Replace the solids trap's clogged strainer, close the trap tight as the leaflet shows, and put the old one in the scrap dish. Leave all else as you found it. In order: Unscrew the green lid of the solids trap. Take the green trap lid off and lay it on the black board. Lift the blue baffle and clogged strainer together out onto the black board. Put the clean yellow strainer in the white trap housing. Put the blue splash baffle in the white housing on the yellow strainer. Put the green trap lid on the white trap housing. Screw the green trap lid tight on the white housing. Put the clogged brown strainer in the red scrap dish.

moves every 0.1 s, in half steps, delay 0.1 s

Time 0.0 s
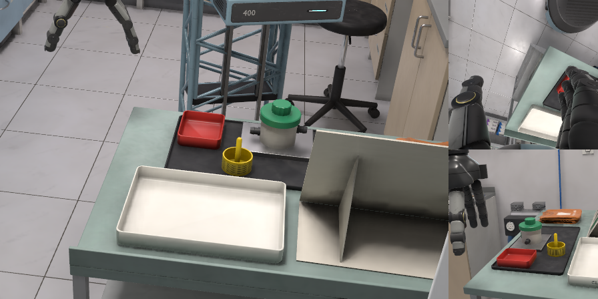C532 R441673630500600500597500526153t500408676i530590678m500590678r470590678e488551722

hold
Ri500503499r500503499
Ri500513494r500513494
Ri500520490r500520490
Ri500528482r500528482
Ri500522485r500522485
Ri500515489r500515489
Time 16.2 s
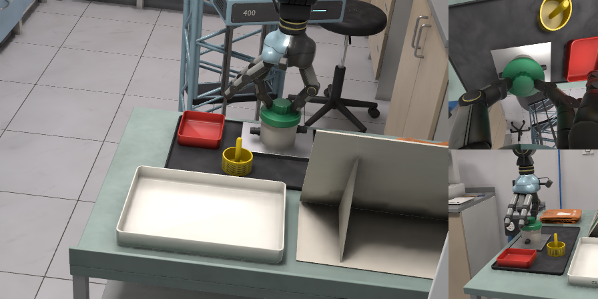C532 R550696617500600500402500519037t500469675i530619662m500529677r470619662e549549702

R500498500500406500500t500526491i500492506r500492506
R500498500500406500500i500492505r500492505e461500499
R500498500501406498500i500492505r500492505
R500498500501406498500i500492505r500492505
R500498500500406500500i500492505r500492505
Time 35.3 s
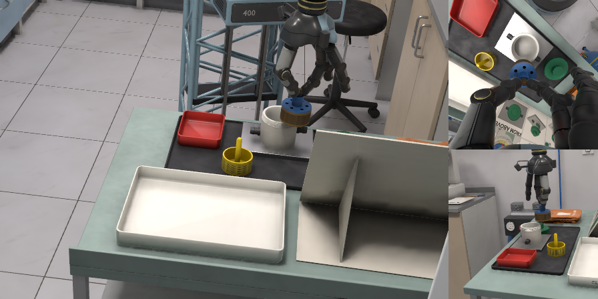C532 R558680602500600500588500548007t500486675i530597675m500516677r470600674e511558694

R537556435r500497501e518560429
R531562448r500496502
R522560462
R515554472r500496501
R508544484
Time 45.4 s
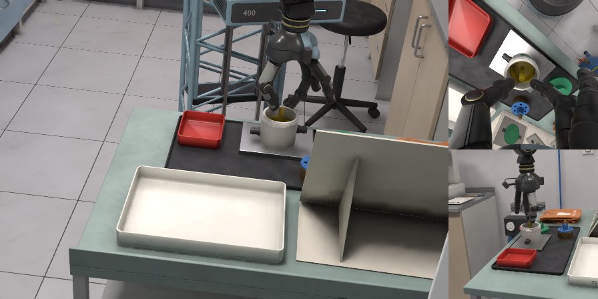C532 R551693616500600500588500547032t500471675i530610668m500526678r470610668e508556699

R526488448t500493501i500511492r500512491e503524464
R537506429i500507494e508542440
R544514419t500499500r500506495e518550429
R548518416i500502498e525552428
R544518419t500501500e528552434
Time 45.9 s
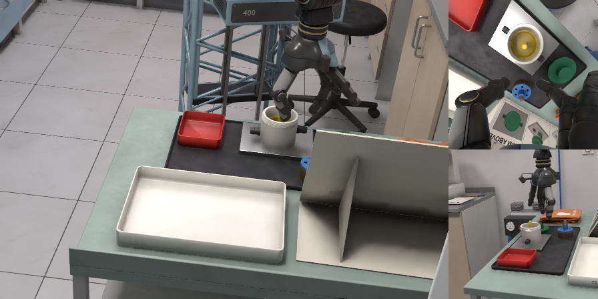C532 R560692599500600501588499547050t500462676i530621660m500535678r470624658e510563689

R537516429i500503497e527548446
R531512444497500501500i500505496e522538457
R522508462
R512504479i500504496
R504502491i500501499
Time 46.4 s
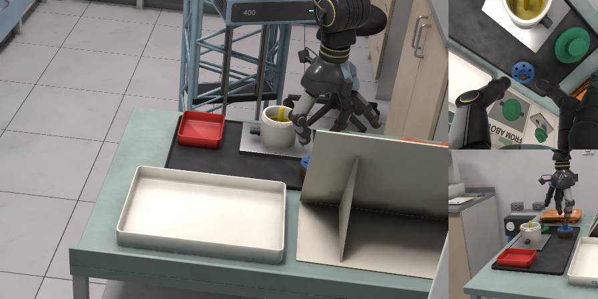C532 R568695584500600501588500547049t500463676i530624657m500535678r470625657e516575674

hold
hold
hold
R501514498t500504500m500497500
R499530497t500507500m500494500
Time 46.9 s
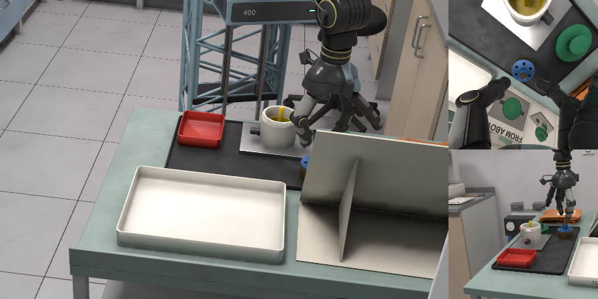C532 R568695583500600500588500547049t500463676i530625657m500535678r470625657e516575674

R499544497t500510500m500491500
R500546500t500512500m500489500
R502538501t500512500m500489500
R500524500t500504500m500493500
R499510502t500504499i500498501m500495499r500499501
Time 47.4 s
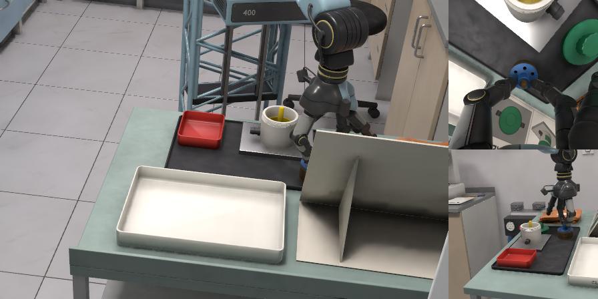C532 R568706583500600500588500547023t500477676i530625657m500522678r470625657e517580670

Rt500507498i500494505m500490497r500494505
Rt500506498i500493506m500492497r500493506
Rt500507498i500492506m500491497r500492506
Ri500492506m500491497r500492506
Rt500507498i500492506r500492506
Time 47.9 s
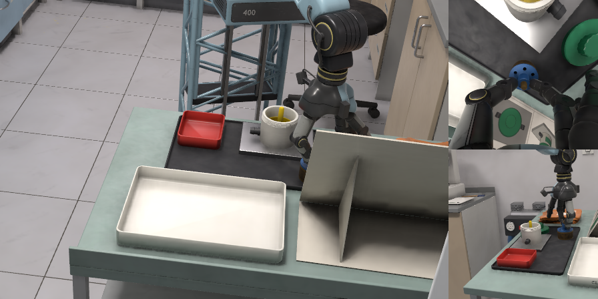C532 R568707583500600500588500547019t500478676i530616664m500520677r470617663e517580670

Ri500492505m500490497r500492505
Ri500492505r500492505
Ri500492505r500492505
Rt500507497i500492505m500489496r500492505
R500498500t500508497i500492505r500492505
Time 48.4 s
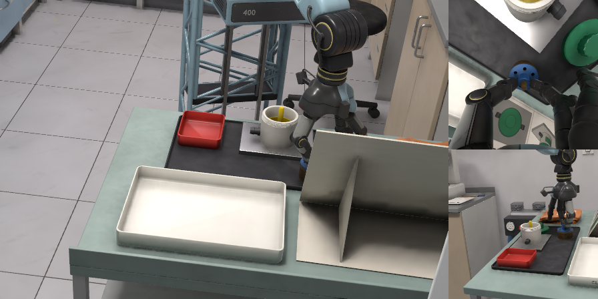C532 R568707583500600500588500547019t500479676i530605671m500521677r470605671e517580670

R500488500i500493504m500488496r500491504
R500472500r500494503
R500448500m500487496r500496502
R498432504i500499500r500498501
R492436518t500508497
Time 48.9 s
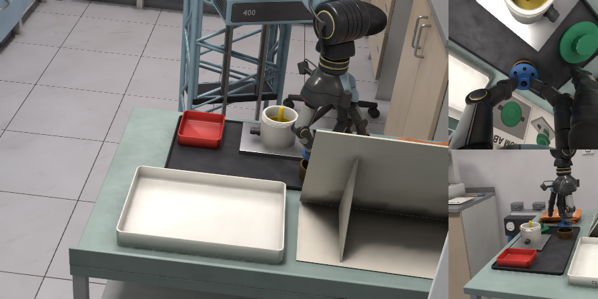C532 R568699583500600500588500547019t500479675i530597676m500520678r470596676e517577672

R481452537t500509497i500499500m500486495
R465470561i500498501e471454553
R454480580m500485494e465450565
R449486591t500510497m500484494e469446572
R451490592t500510496i500499500
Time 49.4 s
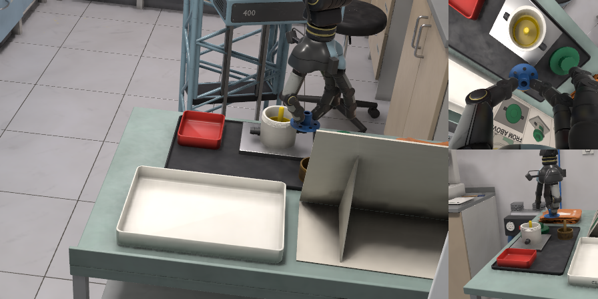C532 R560689598500600499588501547018t500479675i530595676m500520677r470594676e512565685

R456496581m500484494
R463498566
R475498544
R486500526
R494500513
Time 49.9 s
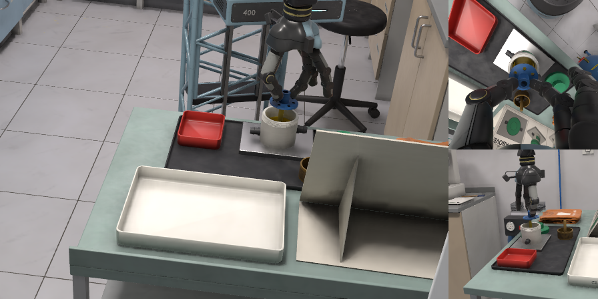C532 R551688616500600499588500547018t500479675i530594676m500520677r470594676e508554701

hold
R500500500
hold
hold
hold
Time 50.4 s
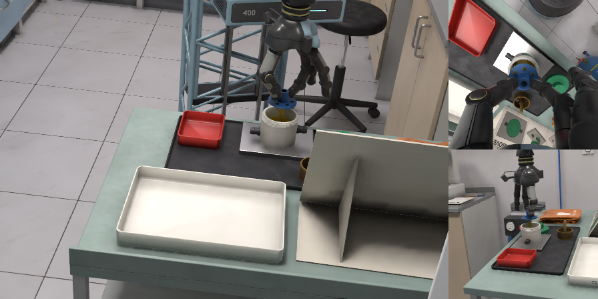C532 R550688616500600500588500547018t500479675i530594676m500520677r470594676e508553702

R500500500
R499504497
R500508496
R499510497
R500510500
R500510500
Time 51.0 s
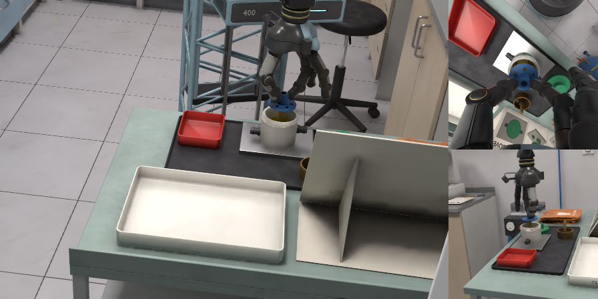C532 R550689616500600500588500547018t500479675i530594676m500520677r470594676e507554701

R500510500
R500510500
R501510503
R502512501
R500512500
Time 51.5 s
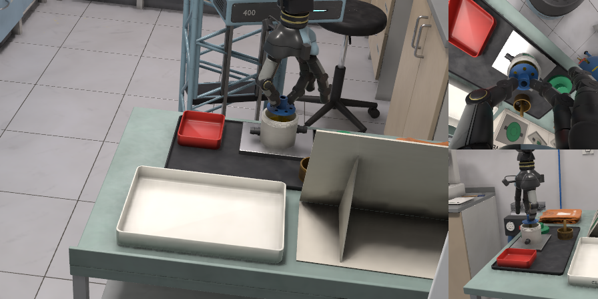C532 R550692616500600500588500547018t500479675i530594676m500520677r470594676e507555700

R500510500
R500510500
R500510500
R498510499
R498510499
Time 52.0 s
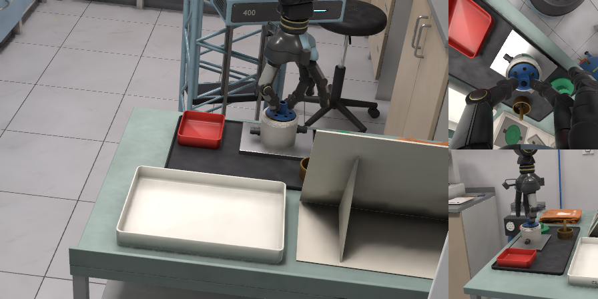C532 R550695616500600500588500547018t500479675i530594676m500520677r470594676e507556698

R500510500
R500510500
R500510500
R500512500
R500512500
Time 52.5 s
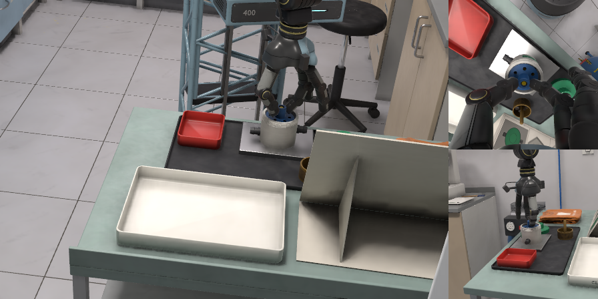C532 R550698616500600500588500547018t500479675i530594676m500520677r470594676e507557696

R500510500
R500510500t500510497m500483493
R500510500
R500508500
hold
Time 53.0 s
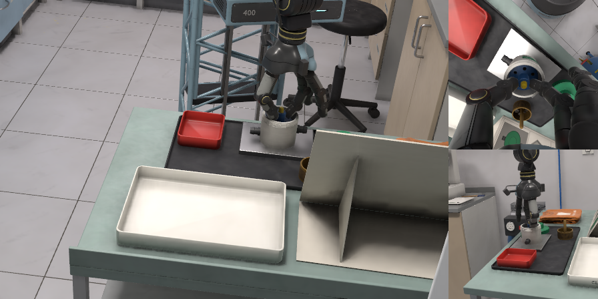C532 R550701616500600500588500547018t500479675i530594676m500520677r470594676e507559695

R499502502
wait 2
R500500500t500505498m500491497
Rt500501500m500500501
Rt500499500m500501500
Rt500499500
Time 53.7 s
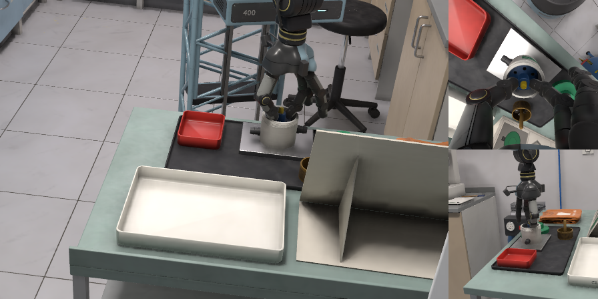C532 R550701616500600500588500547019t500479676i530594676m500521678r470594676e507559695

Rt500498500m500501499
R499500502t500498500m500502500
R499490502t500496500m500503500
R500478500t500496500m500503500
R500460500t500496500m500502500
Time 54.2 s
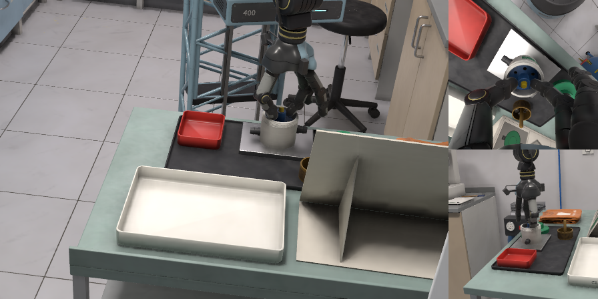C532 R550700616500600500588500547024t500477675i530594676m500523677r470594676e507558695

R500450500i500513494m500501500r500513494
R500458500i500520489r500517491e495488520
R500474500i500523486m500500501r500517490
R501490498r500514490
R500496500i500512491r500513490
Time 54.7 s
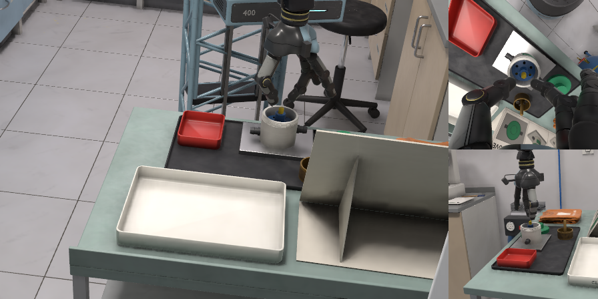C532 R550690616500600500588500547028t500474675i530615665m500525678r470611668e507555701

Ri500507494r500511491
hold
R502500501t500498501i500503497m500502500r500504497
R511500501500498500500t500494501m500505500r500502498
R524502500500492500500t500491500m500509500
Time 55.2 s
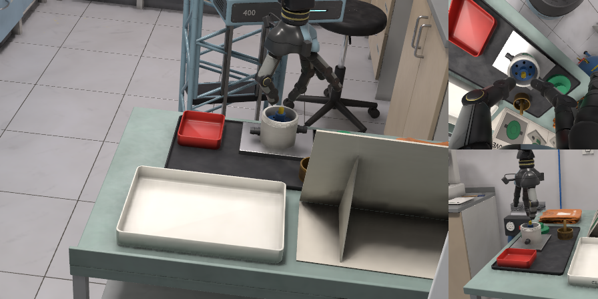C532 R550690616500600500588500547029t500473676i530624658m500525678r470625657e507555701

R549504499500484500500t500489500m500511500
R572506498500480500500t500488500m500512500r500504496
R587516498500476500500t500488500m500511500r500505496
R593526499500472500500
R590538500500472500500t500495500r500504496
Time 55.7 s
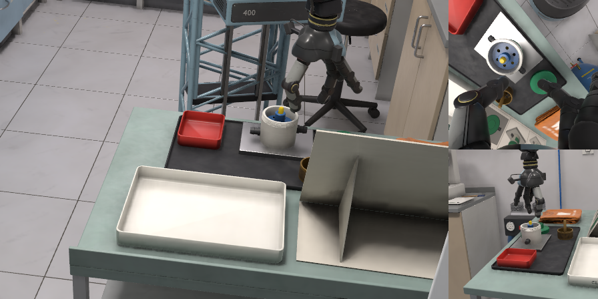C532 R567693616500600500578500562059t500458676i530625657m500540678r470623659e511557695

R584546499500476500500r500501499
R569544499498480499500
R555536499498484499500
R535524501498488499500
R520516500
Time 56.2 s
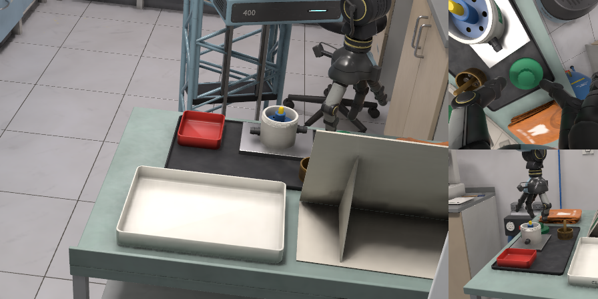C532 R587703616499600500565500576064t500455676i530625657m500543678r470625657e520565683

R509508500501498498500
hold
hold
R499498502
hold
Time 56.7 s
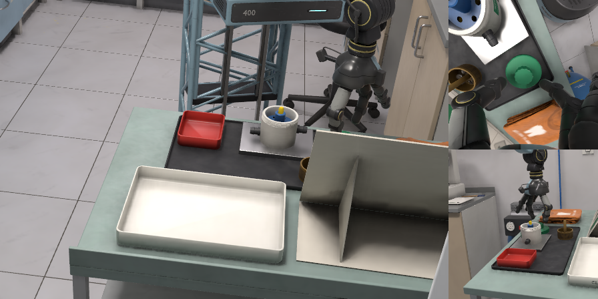C532 R588705615500600500563500578064t500455676i530625657m500543678r470625657e521567680

hold
R502510501t500504500m500496500
R504522502t500507500m500493500
R504534500t500510500m500490500
R503536499t500512500m500489500e500520480
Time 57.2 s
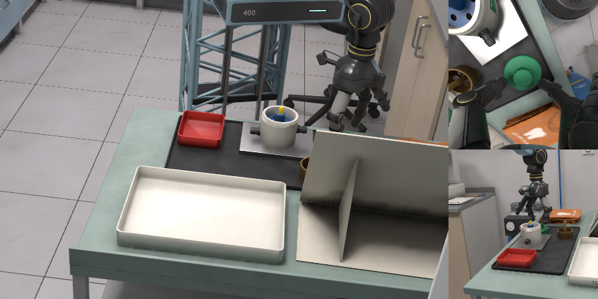C532 R589708616500600500563500578057t500459676i530625657m500539678r470625657e522568679

R500528500t500512500m500488500
R500516500t500504499i500499501m500494499
Rt500510497i500495505m500484495r500496503
Rt500519493i500493506m500471488r500493506
Rt500526490i500493506m500463483r500493506
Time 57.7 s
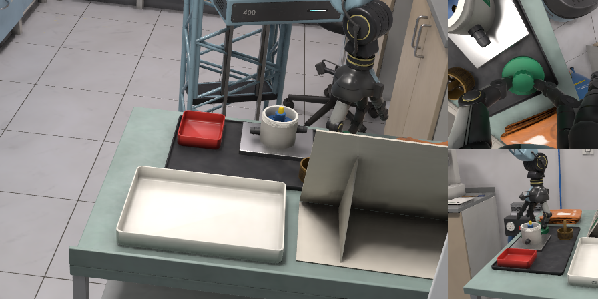C532 R589713616500600500563500577038t500468676i530623659m500529678r470622659e522571676

R500502500i500492506m500464484r500492506
Rt500527490i500492506m500462483r500492506
Rt500526491i500492506r500492506
Ri500492505r500492505
Ri500492505r500492505
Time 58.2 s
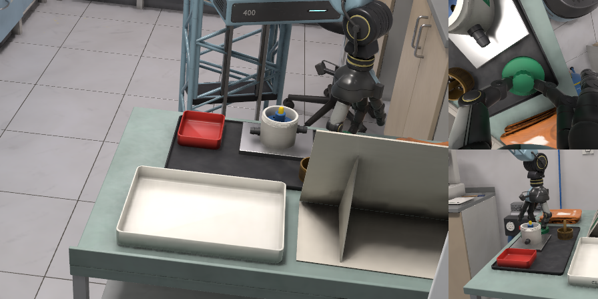C532 R589713615500600500563500577036t500469675i530611668m500528677r470611668e522571676

R500498500i500493504r500493505
R500488500i500492504r500492504
R499474502500498500500r500495503
R493450501500496500500i500494503r500500499
R482428501500492500500i500494503r500498501
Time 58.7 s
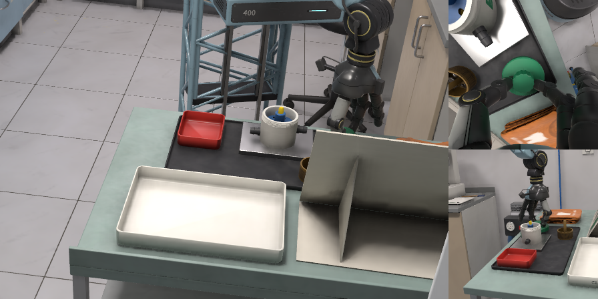C532 R589710616500600500562500578036t500469675i530600674m500528677r470600674e522570677

R460418501500486500500
R444418503500480500500
R427432501500474500500
R415448503502470501500e435484545
R404466502502466501500
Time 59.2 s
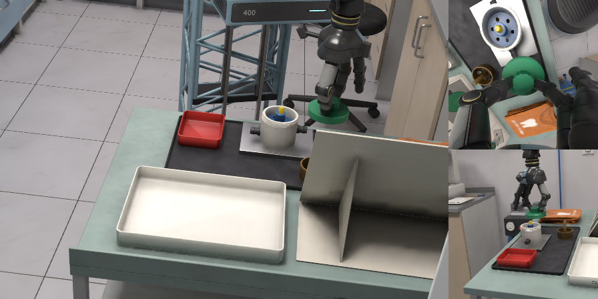C532 R575689616500600499547501588036t500469675i530595676m500528677r470598675e512560691

R402480501502466501500
R415492503502468501500
R431498501502474501500
R452500500500484500500
R471500500500490500500
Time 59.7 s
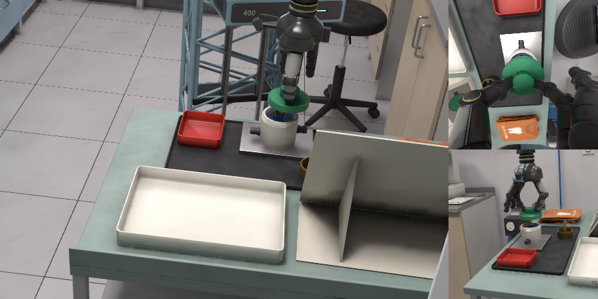C532 R552686616500600500521500598036t500469675i530595676m500528677r470598675e497559700

R488500501
hold
hold
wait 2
R502504501
R504508500
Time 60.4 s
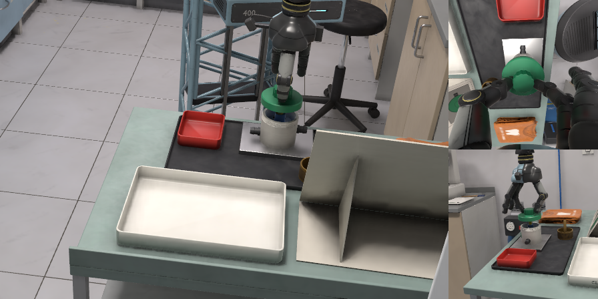C532 R550686617500600500518500598036t500469675i530595676m500528677r470598675e494560701

R503510499
R502510501
R499510502
R500510500
R500510500
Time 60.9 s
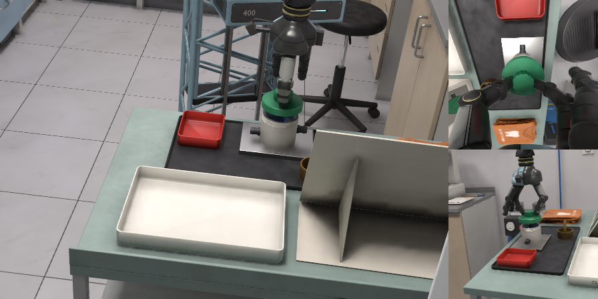C532 R551688617500600500518500598036t500469675i530595676m500528677r470598675e494561700

R499510502
R499512502
R500512500
R501510498
R500510500
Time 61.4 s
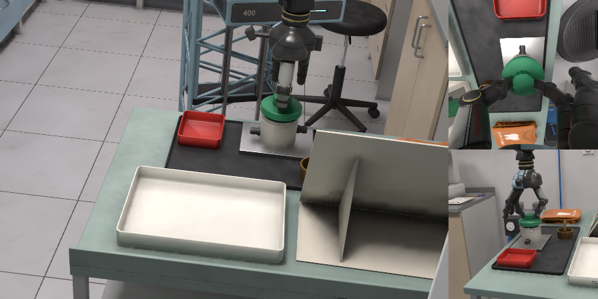C532 R551692617500600500518500598036t500469675i530595676m500528677r470598675e494562698

R500510500
R500510500
R500510500
R500508500
R500500500
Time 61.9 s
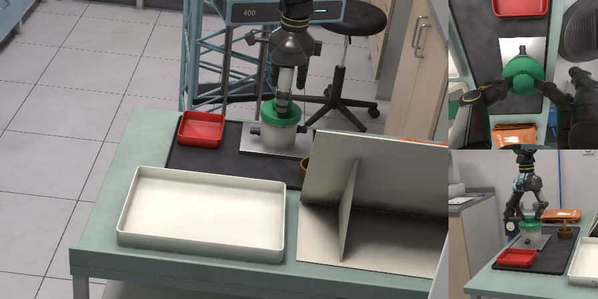C532 R551694617500600500518500598036t500469675i530595676m500528677r470598675e494563697

hold
R500500500
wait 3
R500500500500526500500
R500500500500554500500
R500500500500576500500
R499500502500590500500
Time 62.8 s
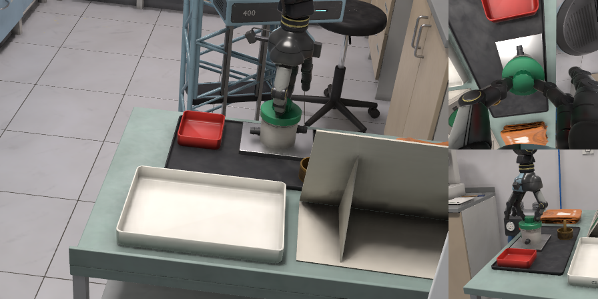C532 R551694617500600500537500593036t500469675i530595676m500528677r470598675e497561697

R499500502499596502500
R499500502499598502500
R501500503500598500500
R501500503500598500500e539484507
R501500503500598500500
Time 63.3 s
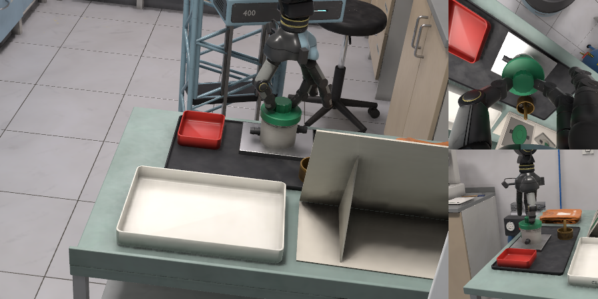C532 R550694616500600500595500530036t500469675i530595676m500528677r470598675e510555699

R501500503500596500500
R503500503500596500500
R503500503499594502500
R503500503499592502500
R503500503500592500500
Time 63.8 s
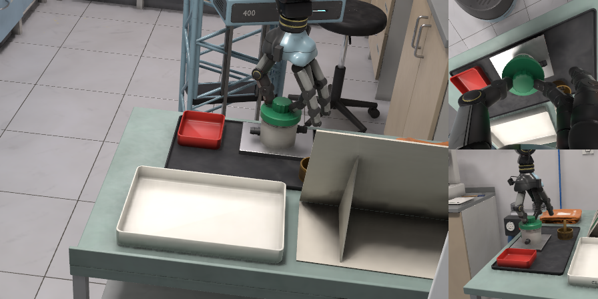C532 R550694616500600500582500442036t500469675i530595676m500528677r470598675e521551701

R504500502500594500500
R504500502500594500500
R505500503500592500500
R504500500500592500500e528496502
R504500500500592500500
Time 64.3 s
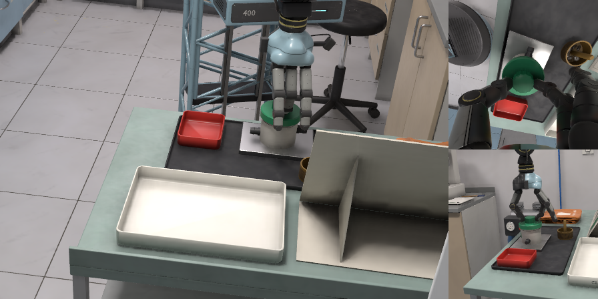C532 R549695617500600500507500400036t500469675i530595676m500528677r470598675e531549702

R504500500500592500500
R504500500500592500500
R505500498500592500500
R503500497500594500500
R503500497499594502500
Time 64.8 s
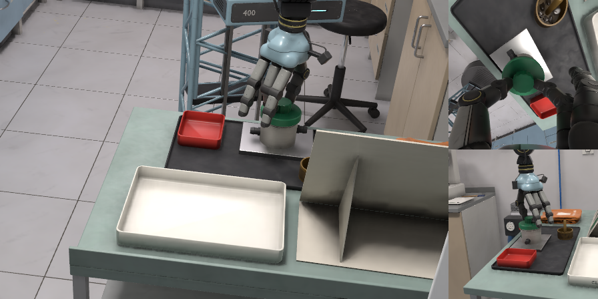C532 R549695617500600500428500431036t500469675i530595676m500528677r470598675e540548702

R503500497499592502500
R503500497500592500500
R502502496500592500500e527502499
R500502496499592502500
R500500496499592502500
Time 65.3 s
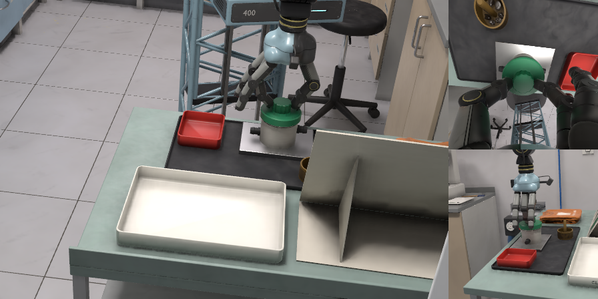C532 R550695617500600500401500512036t500469675i530595676m500528677r470598675e548548703

R500500496500592500500
R500502496500582500500
R497500497499568502500
R497500497499542502500
R497500497500516500500
